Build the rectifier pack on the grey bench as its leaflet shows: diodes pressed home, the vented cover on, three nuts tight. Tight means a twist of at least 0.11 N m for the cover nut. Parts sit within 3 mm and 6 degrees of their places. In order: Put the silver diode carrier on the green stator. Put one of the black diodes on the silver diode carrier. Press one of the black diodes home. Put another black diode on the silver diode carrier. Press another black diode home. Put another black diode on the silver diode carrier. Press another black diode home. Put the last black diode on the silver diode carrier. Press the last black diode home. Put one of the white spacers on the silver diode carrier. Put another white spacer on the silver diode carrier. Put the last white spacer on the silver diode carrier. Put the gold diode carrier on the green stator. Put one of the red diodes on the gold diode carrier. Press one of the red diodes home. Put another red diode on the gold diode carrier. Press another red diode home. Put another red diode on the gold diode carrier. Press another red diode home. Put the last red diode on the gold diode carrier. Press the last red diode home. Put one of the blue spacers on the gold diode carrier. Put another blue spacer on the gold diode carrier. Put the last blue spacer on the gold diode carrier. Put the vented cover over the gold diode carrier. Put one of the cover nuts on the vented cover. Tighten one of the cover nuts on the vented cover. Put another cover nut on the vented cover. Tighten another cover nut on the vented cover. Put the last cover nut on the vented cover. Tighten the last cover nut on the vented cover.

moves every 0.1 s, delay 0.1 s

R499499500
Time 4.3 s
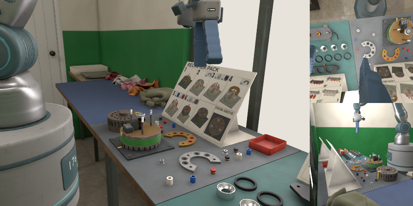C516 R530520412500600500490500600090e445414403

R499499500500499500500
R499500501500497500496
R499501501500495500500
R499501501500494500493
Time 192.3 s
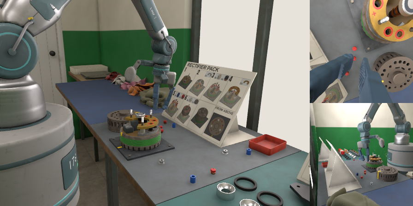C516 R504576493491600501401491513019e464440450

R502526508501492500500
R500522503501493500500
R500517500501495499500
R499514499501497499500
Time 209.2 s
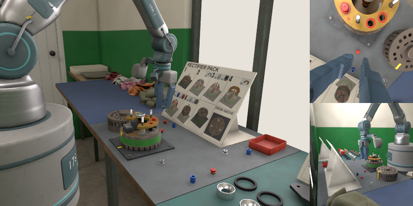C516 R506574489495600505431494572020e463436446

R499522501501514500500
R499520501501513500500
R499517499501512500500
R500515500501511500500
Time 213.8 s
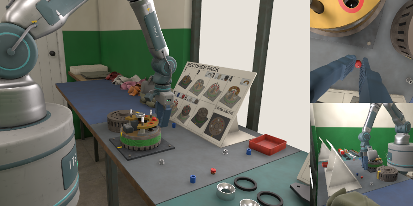C516 R507591490496600508458491590013e471447452

R496468489500492500500
R494465485500491501500
R493464479500491501500
R491465473499491501500
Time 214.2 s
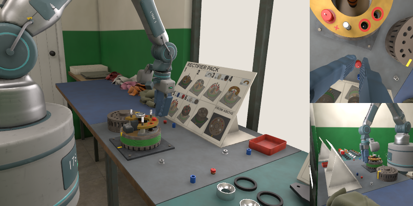C516 R505578485494600508447490584013e466438446

R489468468499490501500
R489471466499490501500
R489478464500490501500
R489485464499491501500
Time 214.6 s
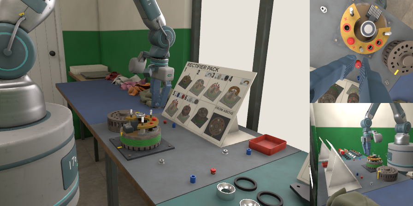C516 R501565472493600507436490576013e458427435

R489493466499492501500
R490497470499493501500
R491500475499493501500
R493503480499494500500
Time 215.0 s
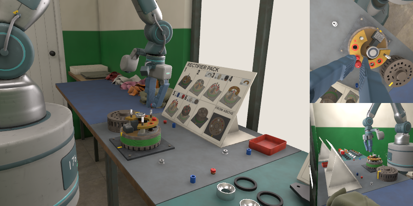C516 R497563458491599506427489568013e454422427

R495506486500496500500
R497507492
R498505496
R499501498
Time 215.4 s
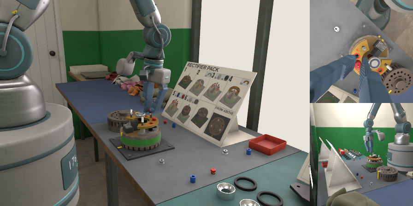C516 R495566453490599505424489564013e455422425

hold
hold
R500501499501500499500
R500504499502499499500
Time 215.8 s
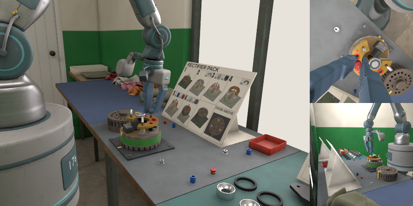C516 R495566453490599505424489564013e455422425

R499508499
R499511499
R499513500
R499512500
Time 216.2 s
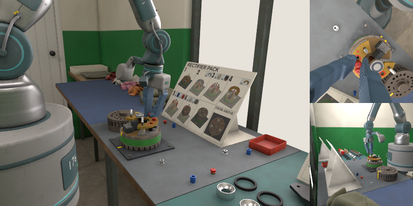C516 R495570453491599506423489563013e458424426

R499509499
R499505499
R499502499
hold
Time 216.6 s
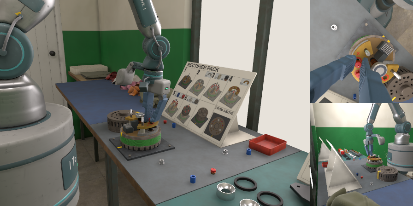C516 R495574453491599506423489563013e461426428

hold
hold
R500499498
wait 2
R499499499
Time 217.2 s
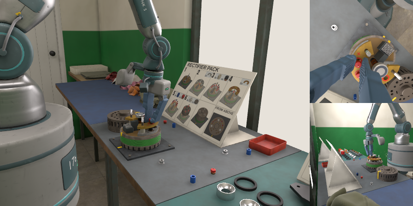C516 R495574453491599506423489563013e461426428

R499500499
hold
R499500499
hold
R499500499
hold
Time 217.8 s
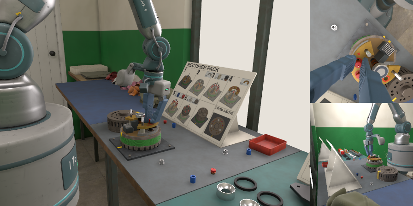C516 R495575453491599506423489563013e462426428

R499500499
R499500499
R499501499
hold
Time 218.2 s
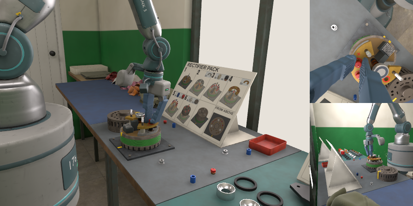C516 R495575453491599506423489563013e462427428

hold
R499500499
hold
hold
R499500499501500500514
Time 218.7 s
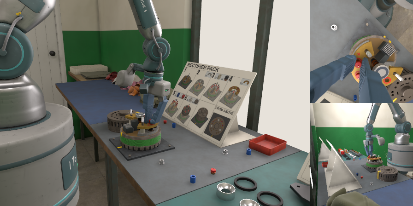C516 R496575453491599506423489563013e462427428

R499500499501500500506
hold
hold
hold
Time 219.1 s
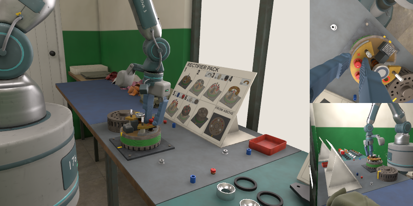C516 R495575453491599507423488563020e462427428

hold
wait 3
R499498499
R499495500
R499493500
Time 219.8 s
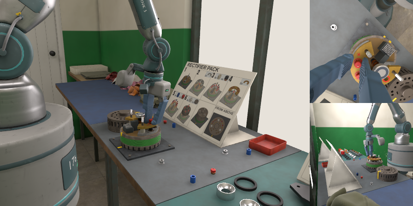C516 R495575453491599507423488563019e462427428

R499491499
R499492498
R500494498499501499500
R502496498498501498500
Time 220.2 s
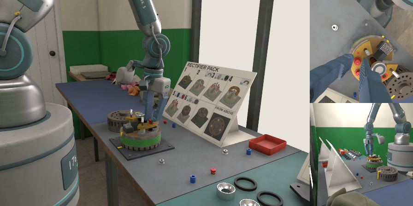C516 R495572453491599507423489563019e460425427

R502498497498500497500
R502499497497500496500
R501500497498501497500
hold
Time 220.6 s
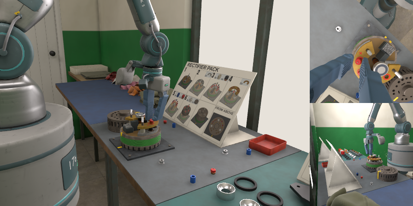C516 R497572452496600503424495564019e459424427

hold
hold
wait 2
R499498499500500500503
R499498500
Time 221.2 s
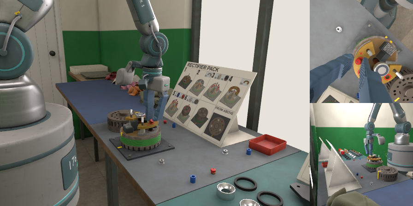C516 R497572452496600503424495565019e459424427

R498499500501501501500
R498500500502503503500
R498500500504504504500
R498500500505504505500
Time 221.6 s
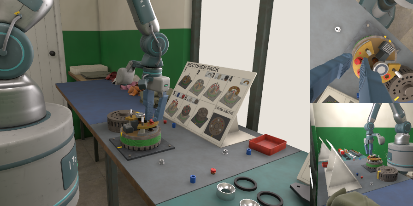C516 R496572452494600505425493566022e459425427

R498501500505505505500
R498501501506506506500
R498501501506505506500
R499501500506505505500
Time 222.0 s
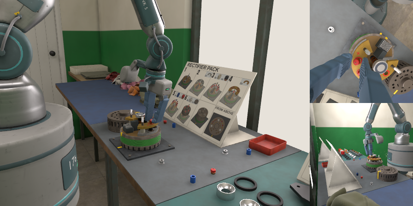C516 R496573453487598513432482571022e462426425

R499501499506505505500
R499500499505505504500
R499500500504504503500
R499500500503502502500
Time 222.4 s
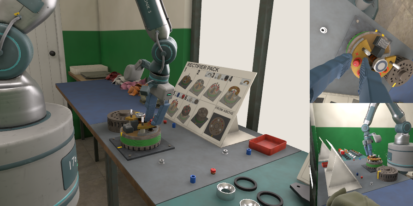C516 R496574453481596522439471573022e466428422

hold
R499499499
hold
hold
hold
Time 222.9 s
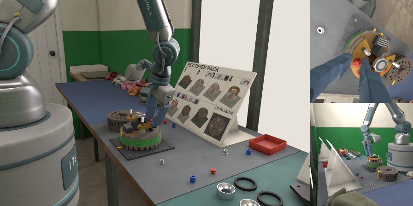C516 R496574453480595525440468574022e467428422

hold
R499500499
hold
R500500498
R500500498500500500493
hold
